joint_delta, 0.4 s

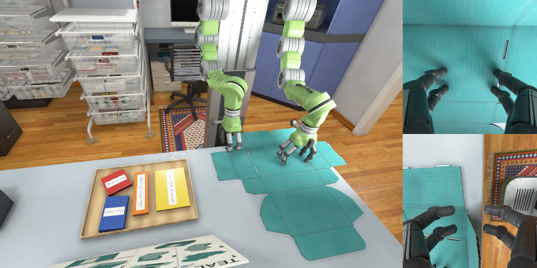R joints -4 -29 61 76 41 -120 -136, 462 -174 896, 18 1 -98, -98 -1 -18, 45, tips 18 -31 131, 18 30 131, -18 30 131, -18 -30 131. L joints -14 18 25 63 49 -133 -26, 562 74 897, 2 0 -100, -1 100 0, 80, tips 18 48 146, 18 -48 146, -18 -48 147, -18 48 147. Torso joints 766. Base. Camera 1050 -426 1500, -74 16 -65, 17 98 5

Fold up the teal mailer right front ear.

R499512494490497505498499i500499500m500500500r500500500 L501504480494484525481501t500499501i500500502m500500500r500499501 T499 B500500500
